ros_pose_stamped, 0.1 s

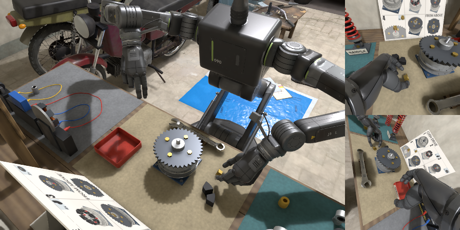R 509 -123 190, -1 0 -100, 71 70 -1, 58, tips 15 11 124, 24 83 126, 6 83 125, -10 40 66, -21 39 60. L 532 219 33, 5 -60 -80, -100 -9 0, 22, tips 15 -21 125, 15 -72 125, 7 -43 74, -10 -40 66, -21 -39 60. Base. Camera 976 347 713, -57 -42 -70, -59 81 0
right_pose: {position: {x: 0.5089, y: -0.1226, z: 0.1905}, orientation: {x: -0.386, y: -0.922, z: 0.003, w: 0.003}}
right_gripper: {position: 0.0576}
right_thumb: {thumb_x: 0.0152, thumb_y: 0.0106, thumb_z: 0.1243}
right_index: {index_x: 0.0238, index_y: 0.0831, index_z: 0.1255}
right_middle: {middle_x: 0.0060, middle_y: 0.0834, middle_z: 0.1251}
right_ring: {ring_x: -0.0097, ring_y: 0.0404, ring_z: 0.0664}
right_little: {little_x: -0.0212, little_y: 0.0389, little_z: 0.0598}
left_pose: {position: {x: 0.5325, y: 0.2195, z: 0.0327}, orientation: {x: 0.699, y: -0.641, z: 0.232, w: 0.214}}
left_gripper: {position: 0.0217}
left_thumb: {thumb_x: 0.0149, thumb_y: -0.0213, thumb_z: 0.1246}
left_index: {index_x: 0.0148, index_y: -0.0724, index_z: 0.1253}
left_middle: {middle_x: 0.0065, middle_y: -0.0435, middle_z: 0.0738}
left_ring: {ring_x: -0.0098, ring_y: -0.0402, ring_z: 0.0663}
left_little: {little_x: -0.0214, little_y: -0.0389, little_z: 0.0599}
base: {forward: 0.0000, left: 0.0000, turn_left: 0.000}

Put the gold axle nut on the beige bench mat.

right_pose: {position: {x: 0.5088, y: -0.1228, z: 0.1905}, orientation: {x: -0.386, y: -0.922, z: 0.003, w: 0.003}}
right_gripper: {position: 0.0577}
right_thumb: {thumb_x: 0.0153, thumb_y: 0.0105, thumb_z: 0.1243}
right_middle: {middle_x: 0.0060, middle_y: 0.0833, middle_z: 0.1248}
right_ring: {ring_x: -0.0098, ring_y: 0.0407, ring_z: 0.0665}
right_little: {little_x: -0.0210, little_y: 0.0389, little_z: 0.0599}
left_pose: {position: {x: 0.5323, y: 0.2188, z: 0.0321}, orientation: {x: 0.700, y: -0.641, z: 0.232, w: 0.215}}
left_gripper: {position: 0.0214}
left_thumb: {thumb_x: 0.0148, thumb_y: -0.0212, thumb_z: 0.1245}
left_index: {index_x: 0.0147, index_y: -0.0723, index_z: 0.1253}
left_middle: {middle_x: 0.0065, middle_y: -0.0436, middle_z: 0.0733}
left_ring: {ring_x: -0.0099, ring_y: -0.0406, ring_z: 0.0659}
left_little: {little_x: -0.0213, little_y: -0.0388, little_z: 0.0599}
base: {forward: -0.0001, left: -0.0001, turn_left: 0.000}
